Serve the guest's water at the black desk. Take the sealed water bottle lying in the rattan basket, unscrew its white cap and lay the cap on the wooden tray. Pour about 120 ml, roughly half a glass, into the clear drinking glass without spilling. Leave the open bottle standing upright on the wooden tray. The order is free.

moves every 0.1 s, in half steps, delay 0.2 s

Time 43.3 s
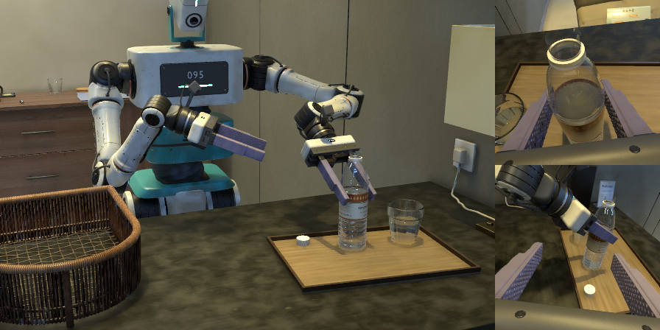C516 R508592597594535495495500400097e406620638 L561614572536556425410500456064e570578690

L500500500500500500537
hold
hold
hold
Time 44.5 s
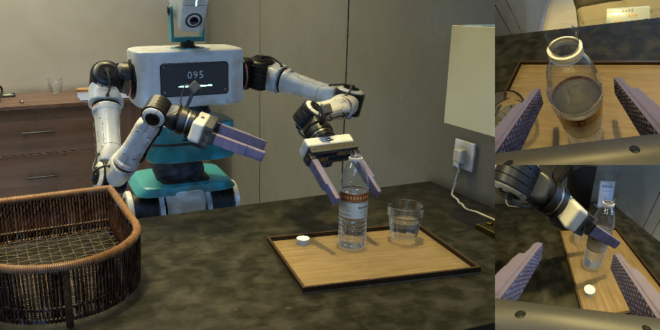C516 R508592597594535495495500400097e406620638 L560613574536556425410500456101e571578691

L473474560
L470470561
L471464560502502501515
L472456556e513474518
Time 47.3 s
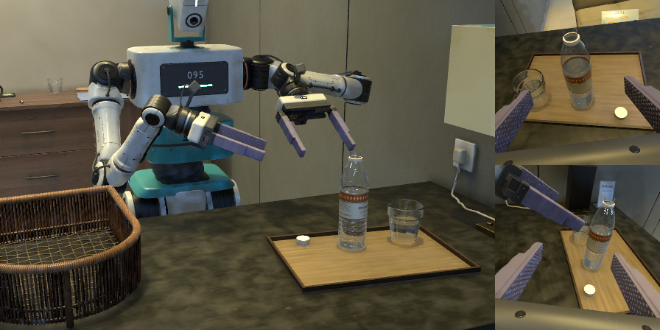C516 R508592597594535495495500400097e406620638 L547593603536556425410500457128e578571702

hold
hold
hold
hold
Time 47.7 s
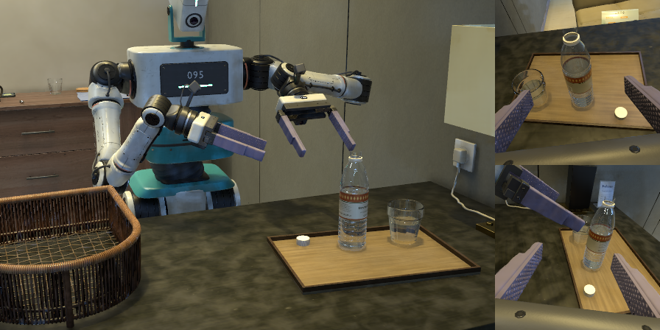C516 R508592597594535495495500400097e406620638 L547593603536556425410500457128e578571702

hold
hold
hold
hold
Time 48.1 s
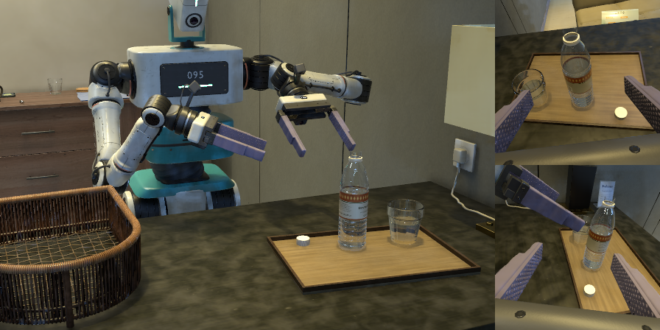C516 R508592597594535495495500400097e406620638 L547593603536556425410500457128e578571702

done
